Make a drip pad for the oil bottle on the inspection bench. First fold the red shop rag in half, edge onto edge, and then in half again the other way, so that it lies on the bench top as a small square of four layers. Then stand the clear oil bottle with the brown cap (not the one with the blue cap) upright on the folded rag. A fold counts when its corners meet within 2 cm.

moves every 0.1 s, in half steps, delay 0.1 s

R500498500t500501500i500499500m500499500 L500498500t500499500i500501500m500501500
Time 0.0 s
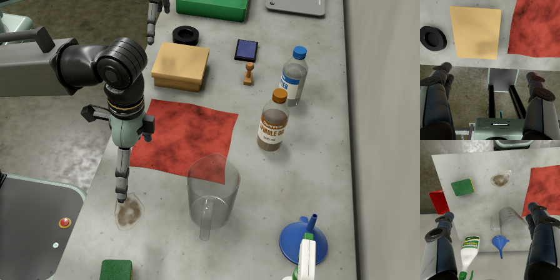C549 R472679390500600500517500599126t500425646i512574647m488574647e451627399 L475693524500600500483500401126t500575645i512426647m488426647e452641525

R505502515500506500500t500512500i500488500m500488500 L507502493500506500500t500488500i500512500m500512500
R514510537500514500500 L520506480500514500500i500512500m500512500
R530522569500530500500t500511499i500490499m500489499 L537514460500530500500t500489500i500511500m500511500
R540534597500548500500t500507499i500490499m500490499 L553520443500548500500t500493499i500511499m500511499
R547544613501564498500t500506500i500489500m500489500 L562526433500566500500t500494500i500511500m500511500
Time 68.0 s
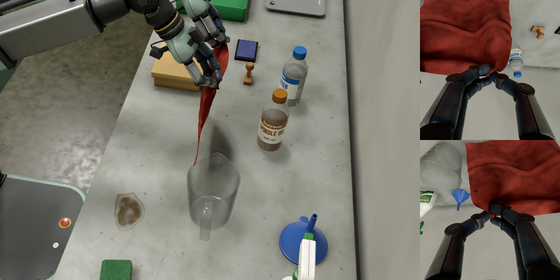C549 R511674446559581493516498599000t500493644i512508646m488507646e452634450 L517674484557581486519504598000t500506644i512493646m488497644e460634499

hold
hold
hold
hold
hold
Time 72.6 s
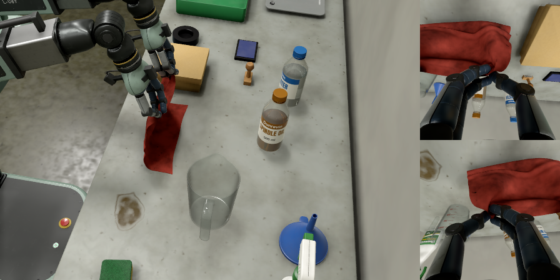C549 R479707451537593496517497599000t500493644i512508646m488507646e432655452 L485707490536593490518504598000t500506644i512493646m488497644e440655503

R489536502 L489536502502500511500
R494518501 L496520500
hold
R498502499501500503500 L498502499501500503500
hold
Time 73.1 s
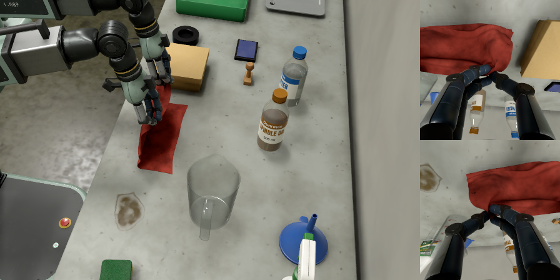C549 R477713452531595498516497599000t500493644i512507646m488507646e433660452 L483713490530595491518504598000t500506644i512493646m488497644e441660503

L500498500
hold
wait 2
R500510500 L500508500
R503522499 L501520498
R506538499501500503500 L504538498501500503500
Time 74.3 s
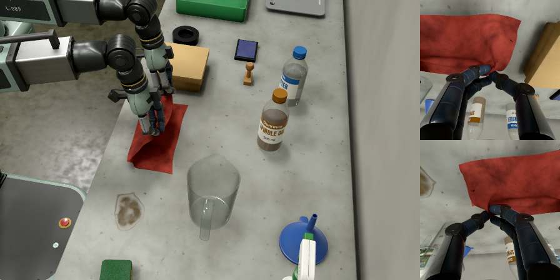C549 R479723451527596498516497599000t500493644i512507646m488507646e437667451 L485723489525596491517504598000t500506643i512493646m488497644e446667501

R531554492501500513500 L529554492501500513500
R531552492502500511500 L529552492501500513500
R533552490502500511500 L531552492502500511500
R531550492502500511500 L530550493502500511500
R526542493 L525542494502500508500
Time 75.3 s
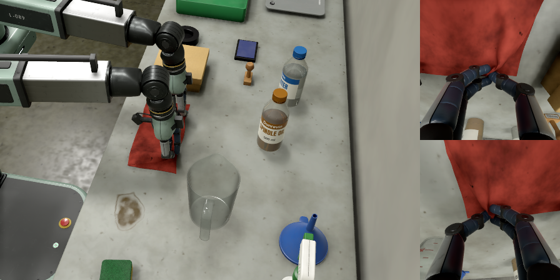C549 R488740449515599500517497599000t500493644i512507646m488507646e454680448 L494740487514599493517504598000t500506643i512493646m488497644e461680498

R501502503501500503500 L503502502501500503500
R504506505500500504500 L506506502501500506500
R505510503 L508508503
R505510503m500498499 L505508503
R503506499t500499500i500500499m500500499 Lt500498499i500503499m500499501
R499502497t500495501i500504500m500505500 L500502504t500505501i500497500m500493502
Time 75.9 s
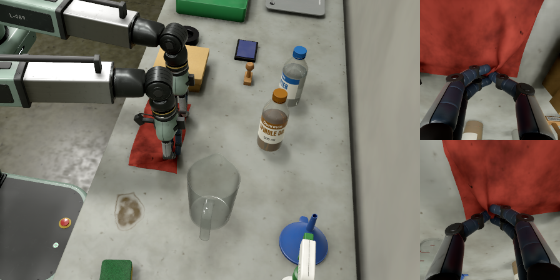C549 R489742449513599500517498599000t500493644i512507646m488507646e456681449 L495742487511599494517504598000t500506643i512493646m488497644e464681498

R499500494t500492502i500507501m500508501 L501500506t500509502i500493501m500489503
R497498493t500492501i500507501m500507501 L500498507t500510502i500492501m500489502
R497498493 L500498507m500493501
R498498492t500498500 L500498507t500503500
L501498506i500499500
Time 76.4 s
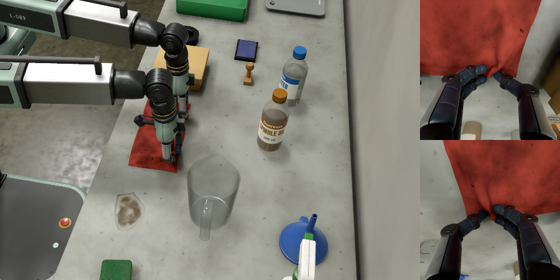C549 R489742448513599500517498599013t500484645i512514647m488514647e456681448 L495742488511599494517504598012t500516645i512486647m488486647e464681499

hold
hold
hold
R497492501502500501500 L498496499
R494486506504500500500 L498494499
R489486514 L495492497
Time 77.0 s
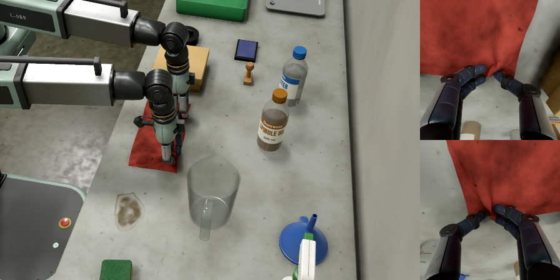C549 R489742448512599500517498599014t500484645i512515647m488515647e456681447 L495742489511599494517504598014t500516645i512485647m488485647e464681499

R483490523 L492494497
R484500521 L492498497
R489506514 L494502498
R496510507 L497504498
R498510503 L498504499
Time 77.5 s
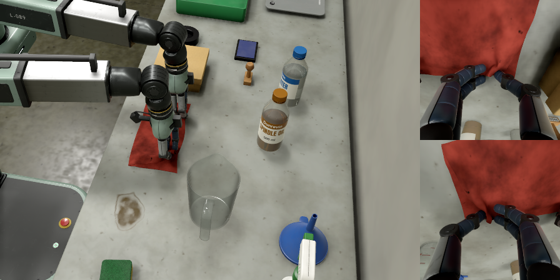C549 R486741451512599502517496599014t500484645i512515647m488515647e454680449 L494741489511599494517504598014t500516645i512485647m488485647e463681499

hold
hold
hold
R498486499
R498476499
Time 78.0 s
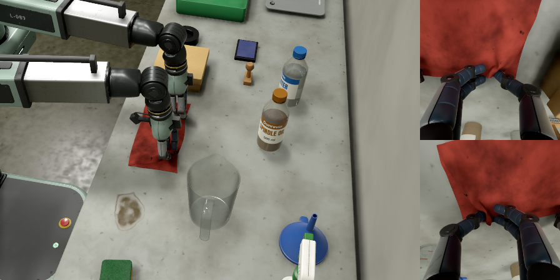C549 R486742451512599502517496599014t500484645i512515646m488515647e453682449 L494742489511599494517504598014t500516645i512485647m488485647e463681499

R495472508
R492480516
R493494519
R493508515
R497518508
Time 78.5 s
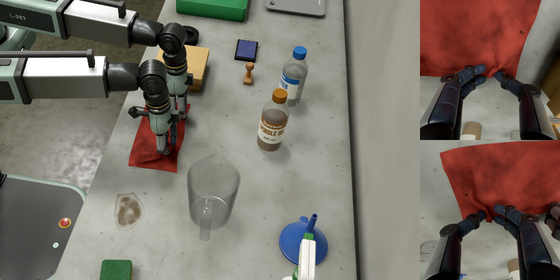C549 R485739453512599502517496599014t500484645i512515646m488515647e453679451 L494742489511599494517504598014t500516645i512485647m488485647e463681499

R498520503
R499514502
hold
hold
hold
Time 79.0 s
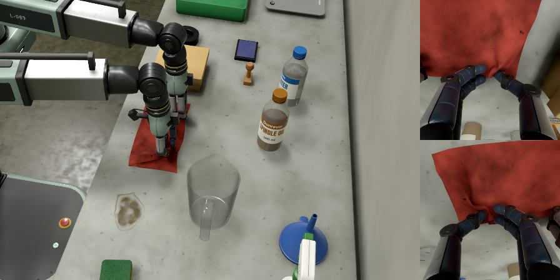C549 R485742454512599502517496599014t500484645i512515646m488515647e452681452 L494742489511599494517504598014t500516645i512485647m488485647e463681499

hold
R498500499503500499500 L500500500497500501500
R499500497506500499500 L500502500492500502500
R499502497508498498500 L500502500489498502500
L500502500
R499500497503496499500t500496500i500503500m500503500 L500502500496500500500t500502501i500498500m500498500
R500500496498490499500t500495500 L501502503500504500500t500503501
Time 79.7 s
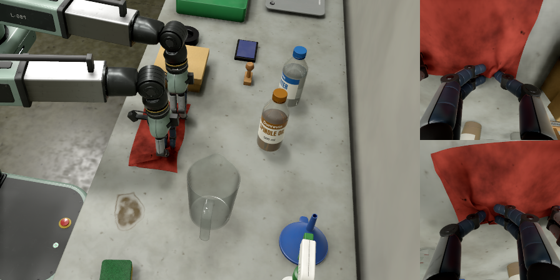C549 R485742454513599505516493598013t500484645i512515647m488515647e452682450 L494742489510599490517508598014t500516645i512485647m488485647e463682501

R502502494498486499500t500492501i500505500m500505500 Lt500505501i500497500m500497500
R502502494498484499500t500492501i500504500 L501502506503506499500t500506501
R502500494497486501500t500490501i500506500m500505500 L501502506503506499500t500509501i500496500m500496500
R503500492497486501500t500490501i500504500m500504500 L503502507t500509502i500497500m500497500
R503502492497488501500t500488501i500505500m500506500 L503502507503504499500t500511502i500496500m500496500
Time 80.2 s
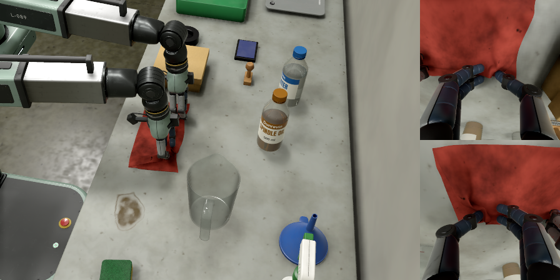C549 R485742453513599506508493599025t500479645i512520647m488520647e452682449 L494742489511599490519508598019t500518645i512482647m488482647e463682501

R504502490498488499500i500504500m500504500 L503502507503504499500t500510502
R501502491498490499500t500489500i500506500m500506500 L503502507503504499500t500512501i500496500m500496500
R502502489498492499500t500490500m500504500 Lt500511501
R501502491497492501500t500489500i500505500m500505500 L503502507500504500500t500512501i500496500m500496500
R503500492497492501500 L503502507500504500500
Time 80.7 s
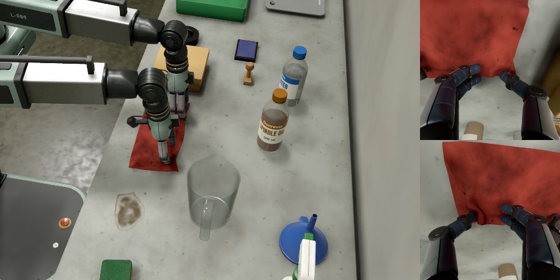C549 R485742452513599505500495600043t500467645i512527647m488527647e452682448 L494742490511599491522506597033t500526645i512477647m488477647e464682501

R503500492t500491501i500505500m500505500 L503502507t500510501i500497500m500497500
R503502492500494500500i500504500 L503502507503502499500t500508501
R503502492500494500500t500493501i500505500m500506500 L503502507503502499500t500509501i500497500m500497500
R503502492500494500500t500494500i500504500m500504500 L503502507t500507501
R504502490500494500500t500492500i500506500m500506500 L503502507500502500500t500507501i500496500m500496500
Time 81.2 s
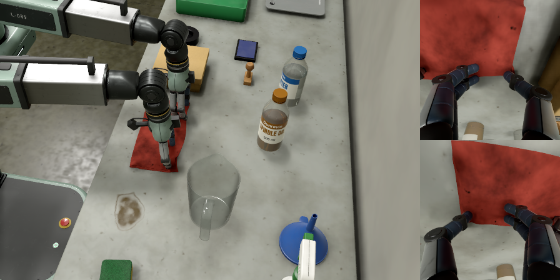C549 R485742450513599504496496600056t500460645i512533647m488533647e453682447 L495742491511599492524505597044t500534645i512473647m488473647e464682502

R502500489i500504500m500504500 L503502507500502500500
R503502492500496500500t500494500 Lt500505501
R502502494t500495500 L501502506
Rt500497500i500499500m500499500 Lt500504501
Rt500504500i500496499m500496499 Lt500503501
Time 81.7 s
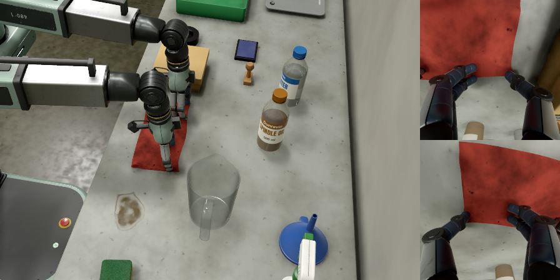C549 R486743449513599504492497600065t500456645i512538647m488538647e453682446 L495742491511599492525505597049t500535646i512469647m488469647e464681502

Rt500508500i500494499m500494499 Lt500503501
Rt500509499i500493499m500493499 Lt500503501
Rt500506500i500495500 Lt500502501
R500500500i500496500m500496500
Lt500501500
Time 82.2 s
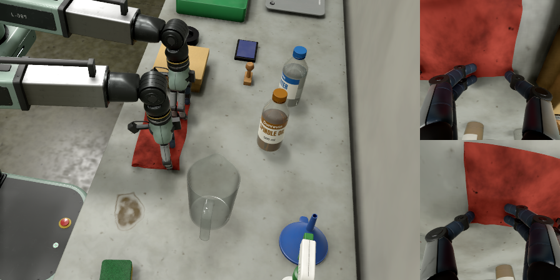C549 R486743449513599504492497600050t500465645i512532646m488532646e453682446 L495742492511599492525505597049t500535646i512469647m488469647e464681502

Lt500501500
Ri500498501 Lt500499500
R500492500i500499501m500500501 L500496500
R500478500 L500484500
R498458496 L500468500t500499500
R494438491t500496501i500507500m500507500 L498450499
R487424480t500494501i500509500m500509500 L497440498t500499500
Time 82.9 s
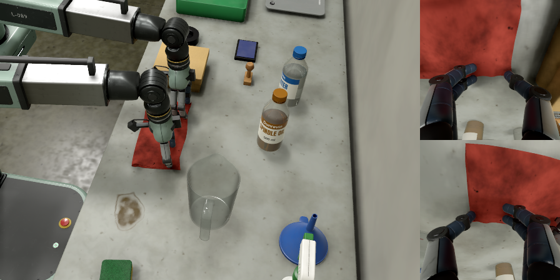C549 R486740449513599504492497600047t500466645i512530647m488530647e453680446 L495740492511599492525505597048t500534646i512469647m488469647e464680503

R478416467499500502500 L494436494502500501500
R468414449500500504500t500497500 L489438491502498504500t500497499i500502499m500502499
R457416430498500506500 L485440486503494507500t500493498i500505499m500505499
R449422413498500506500 L480446480503492507500t500497500i500502500m500502500
R443430400497500508500 L476452475503492507500t500495499i500504500m500504500
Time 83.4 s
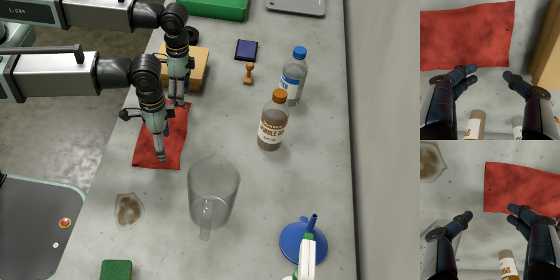C549 R481724441511599504492497600061t500460646i512538647m488538647e450667440 L494729491510599493524504597043t500530645i512471646m488471646e464670501

R439438390497500508500 L471458472503492507500t500502501i500499501m500499501
R439444383497500508500 L467464470503492507500i500499500
R440452381497500508500 L464470467505494508500m500498500
R443456378497500508500 L463474465503494507500
R444460376497500508500 L461478461503494507500
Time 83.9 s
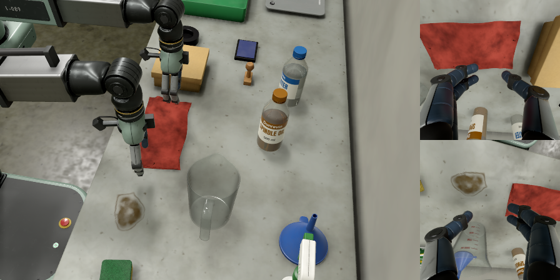C549 R470712419507600503492498600061t500460646i512538647m488539647e442656423 L488720485505600496518503598041t500530646i512472647m488471647e461663495

R445462375497500508500 L459480460503494507500
R447464374498500506500 L454484457503494507500
R451466372498500506500 L451488454503494507500
R458468383498500506500 L452492455
R468474401 L458498461502496504500
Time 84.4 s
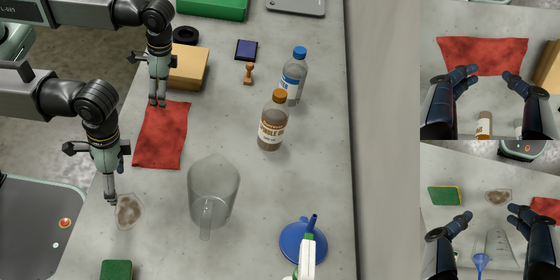C549 R459705394502600502492498600061t500460646i512538647m488539647e435650403 L479717477501600498514502599042t500530646i512471646m488471646e456660487

R479482432 L471500472
R489490462 L482500484
R495494485
hold
hold
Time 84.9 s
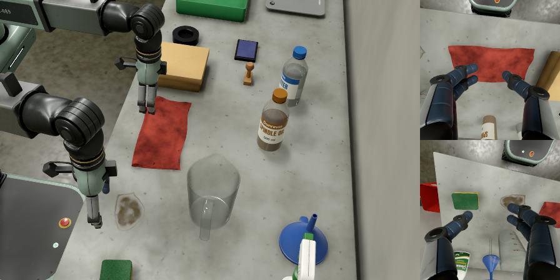C549 R455701381500600502492498600061t500460646i512538647m488539647e434647392 L474717472500600499512501599042t500530646i512471646m488471646e452660483

hold
L496520500
L491544499
L487568499498498499500
L484582499
L487590499
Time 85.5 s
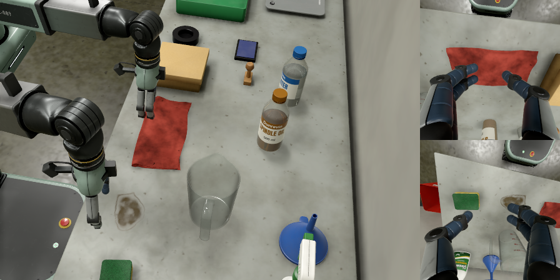C549 R455701381500600501492499600061t500460646i512538647m488539647e434647392 L472722471500600499512501599042t500530646i512471646m488471646e450665482

L488592500500498500500
L493582500
L496566500
L497546501
L500528500
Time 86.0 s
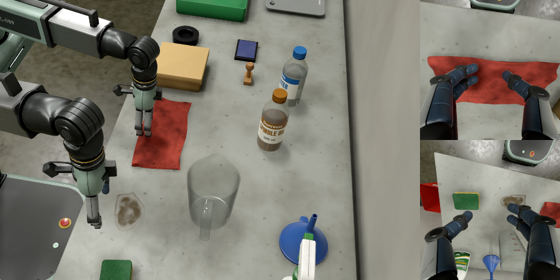C549 R455701381500600501492499600061t500460646i512538647m488539647e434647392 L470739471500600499511501599042t500530646i512471646m488471646e448679483

L500514500
hold
hold
hold
hold
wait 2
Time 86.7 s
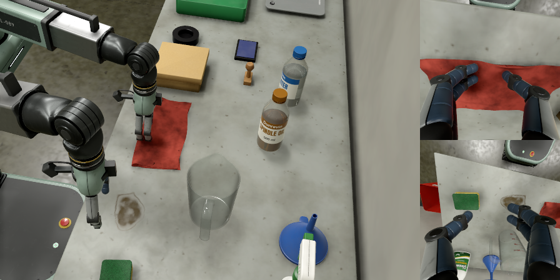C549 R454701381500600501492499600061t500460646i512538647m488539647e434647392 L470743471500600499511501599042t500530645i512471646m488471646e448681482

Li500499501
Lt500488500i500511500m500511500
hold
Lt500488500i500512500m500512500
Lt500498500i500502500m500502500
Lt500494498i500505499m500505499
Lt500490497i500508498m500508498
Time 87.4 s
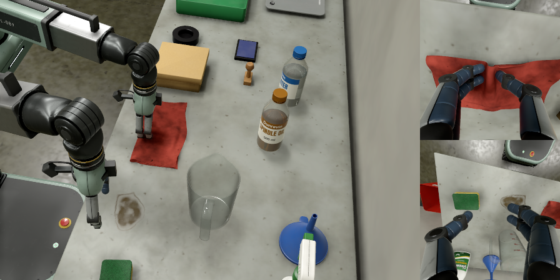C549 R454701381500600501492499600061t500460646i512538647m488539647e434647392 L470743471500600499511501599019t500518645i512483646m488482646e448681482

Lt500490497i500508498m500508498
hold
Lt500495499i500504499m500505499
L501502503t500496499i500504499
Lt500496499i500504499
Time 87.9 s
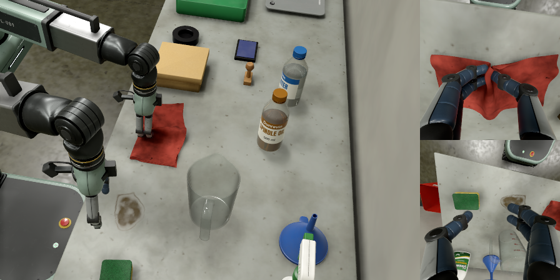C549 R455701381500600501492499600061t500460646i512538647m488539647e434647392 L470743471500600499511501599002t500508642i512489644m488490644e448682483

L499504502t500496499i500504499m500503499
Li500504499m500503499
hold
Lm500504499
Li500504499
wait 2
L501496503t500496498
L501488503
Lt500503501i500498501m500497501
Lt500515503i500487502m500486502
L500494500t500523503i500479502m500479502
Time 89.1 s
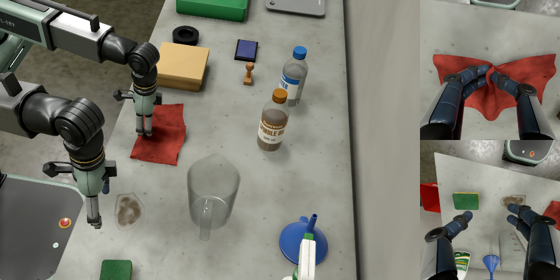C549 R455701381500600501492499600061t500460646i512538647m488539647e434647392 L470742471500600499511501599000t500508643i512491645m488491645e448681483

Lt500521502i500481501m500481501
hold
Lm500495500
hold
L499496502
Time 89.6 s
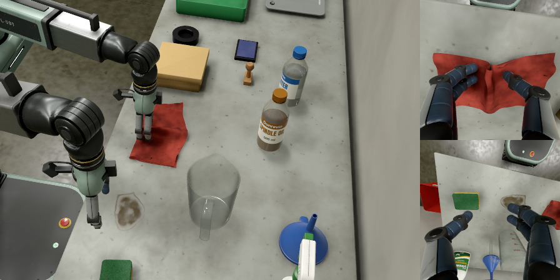C549 R455701381500600501492499600061t500460646i512538647m488539647e434647392 L470742471500600499511501599046t500532646i512469646m488469646e448681483

L502486501
L509474501
L521468501
L535468501
L545480500
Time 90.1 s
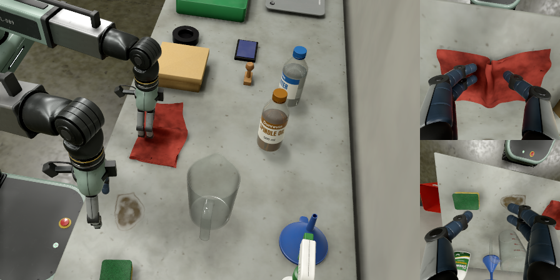C549 R455701381500600501492499600061t500460646i512538647m488539647e434647392 L472738471500600499511501599046t500532646i512469646m488469646e449678483

L551494502
L547514501
L539528501
L526532500
L514528500
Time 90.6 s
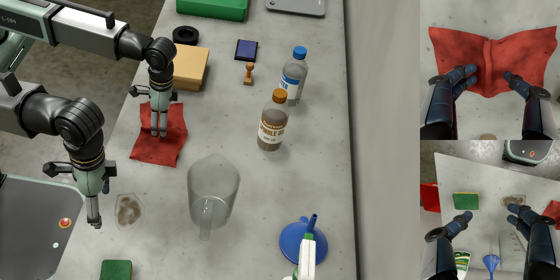C549 R455701381500600501492499600061t500460646i512538647m488539647e434647392 L481739471500600499511501599046t500532646i512469646m488469646e458678482

L507518500
hold
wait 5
L499500502
L499502502
L499504502
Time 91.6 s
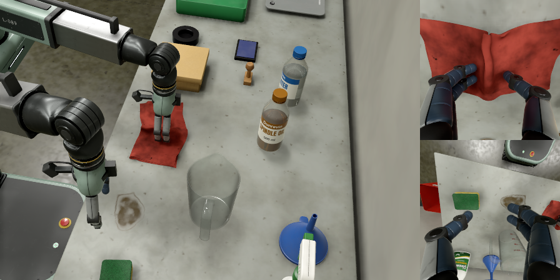C549 R455701381500600501492499600061t500460646i512538647m488539647e434647392 L482742471500600499511501599046t500532646i512469646m488469646e460681482

Lt500494500i500506500m500506500
L500504500t500488500i500512500m500512500
Lt500488500i500512500m500512500
Lt500489500i500511500m500511500
Lt500496499i500503499m500503499
L500506500t500492497i500506498m500506498
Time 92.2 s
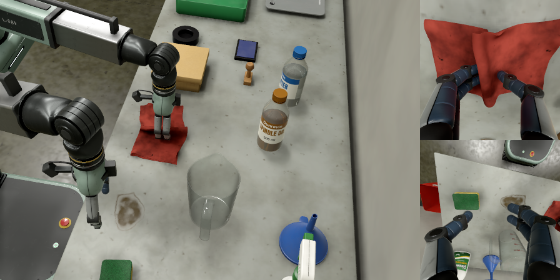C549 R455701381500600501492499600061t500460646i512538647m488539647e434647392 L483743471500600499511501599022t500520645i512481647m488481647e460681482

Lt500490496i500508497m500508497
hold
Lt500495499i500505499
Lt500497500i500503500m500503500
L499502502
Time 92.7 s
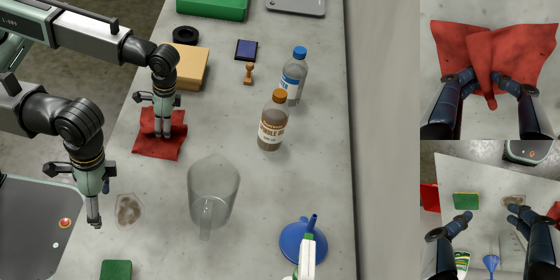C549 R455701381500600501492499600061t500460646i512538647m488539647e434647392 L483743471500600499511501599002t500509641i512489644m488490643e460682482

Lt500498500i500502500m500502500
L500504500t500497499i500503500m500503500
hold
hold
Lt500496499i500503500m500503500
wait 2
L499490502i500503499m500503499
L500472500
L499446497t500495498i500504499
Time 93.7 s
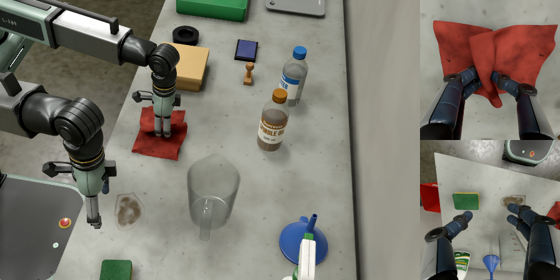C549 R455701381500600501492499600061t500460646i512538647m488539647e434647392 L482743471500600499511501599000t500508643i512491645m488492644e460682482

L498424492m500504499
L499412487
L497410482
L498410477
L497410475
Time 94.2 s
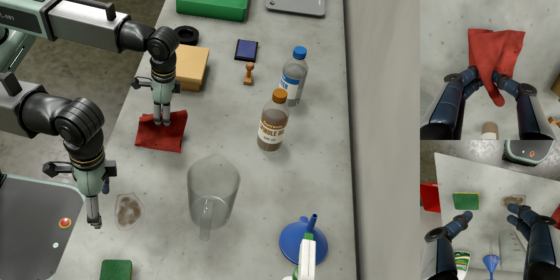C549 R455701381500600501492499600061t500460646i512538647m488539647e434647392 L482728468500600499511501599000t500508643i512492645m488492645e460671480

L496412469
L496416465
L495430466
L498446473
L499468483
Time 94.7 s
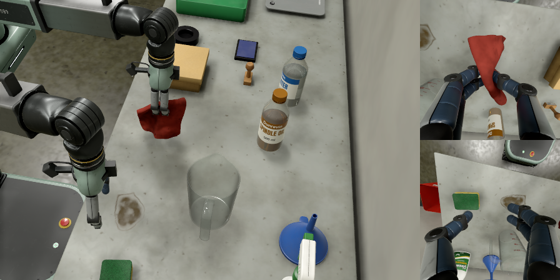C549 R455701381500600501492499600061t500460646i512538647m488539647e434647392 L482712462500600499511501599000t500508643i512492645m488492645e460657475

hold
hold
hold
hold
L499498502
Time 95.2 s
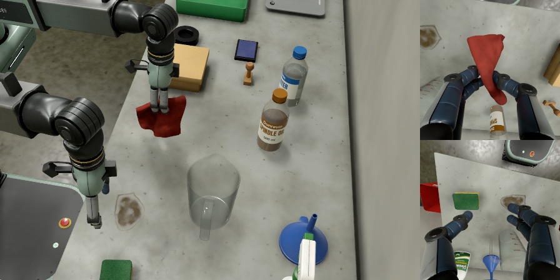C549 R455701381500600501492499600061t500460646i512538647m488539647e434647392 L482709460500600499511501599000t500508643i512492645m488492645e460653473

hold
hold
hold
hold
hold
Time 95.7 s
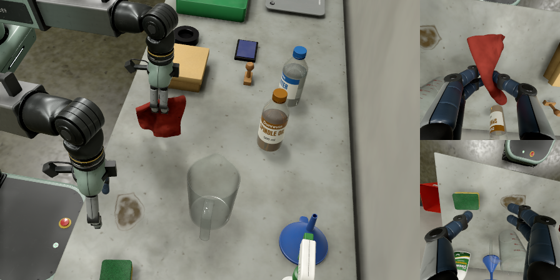C549 R455701381500600501492499600061t500460646i512538647m488539647e434647392 L481709460500600499511501599000t500508643i512492645m488492645e460653473

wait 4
L498504485487500501500
L497510467476500501500
L494520446465500504500
L493528436456500505500
L493536441452500505500t500494498
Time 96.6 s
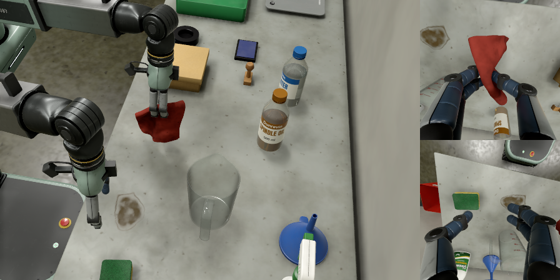C549 R455701381500600501492499600061t500460646i512538647m488539647e434647392 L481711456499599489511511599000t500508643i512492645m488492645e460655474

L495542456449500506500
L499548497452498505500
L504552538459498505500i500505498m500505498
L509556579472498503500
L510562604
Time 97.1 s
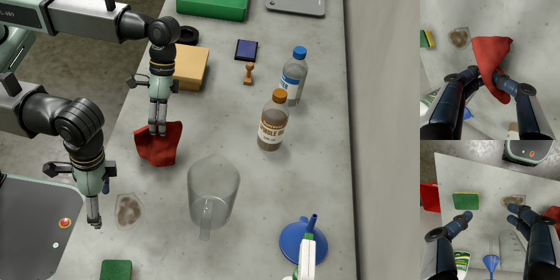C549 R455701381500600501492499600061t500460646i512538647m488539647e434647392 L480719449495591458510542590000t500508643i512491645m488492645e460667485

L512566615493500500500
L512570615
L510570604503500499500
L508564588
L505552563
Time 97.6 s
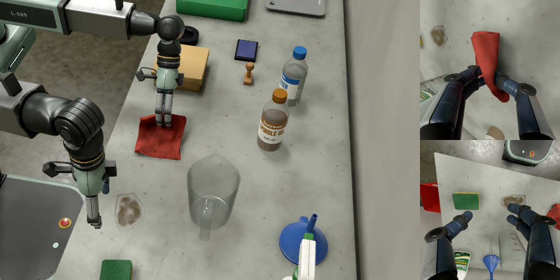C549 R455701381500600501492499600061t500460646i512538647m488539647e434647392 L483733470495587452509549587000t500508643i512491645m488492645e461680505

L503540544503500499500
L503524525
hold
hold
hold
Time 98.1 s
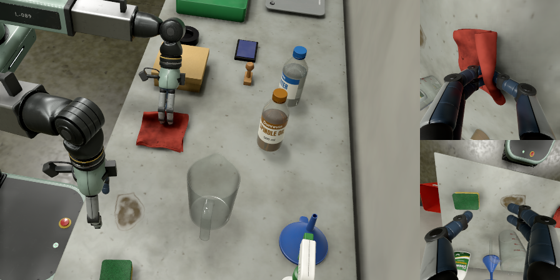C549 R455701381500600501492499600061t500460646i512538647m488539647e434647392 L484741479495588453509547588000t500508643i512491645m488492645e462686512

hold
L500494500
L500492500502502501500t500500499i500501499m500500499
Lt500509502i500492501m500492501
L499496502503502499500t500515502i500486501m500486501
L500496512508500498500t500515503m500487502
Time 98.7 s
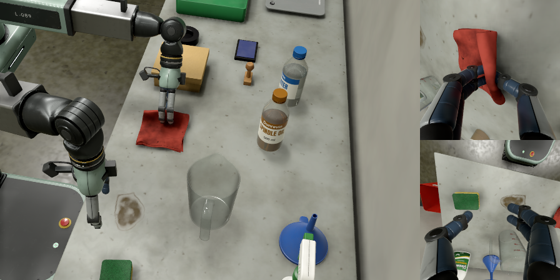C549 R455701381500600501492499600061t500460646i512538647m488539647e434647392 L484740479495589454510546588007t500512644i512488645m488488645e462685512

L503498525515500498500t500509501
L504498538525500497500
L504500545533500497500
L505498548535500496500
L506494546537500495500
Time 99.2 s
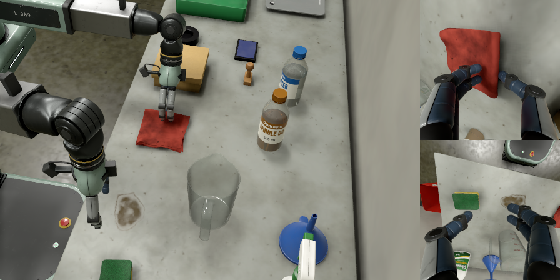C549 R455701381500600501492499600061t500460646i512538647m488539647e434647392 L484740486496594467511533594029t500524645i512477646m488478647e462683511

L505478541535500496500
L502460530534500495500
L500440514531500496500
L500428500528500497500
L498434492523500498500
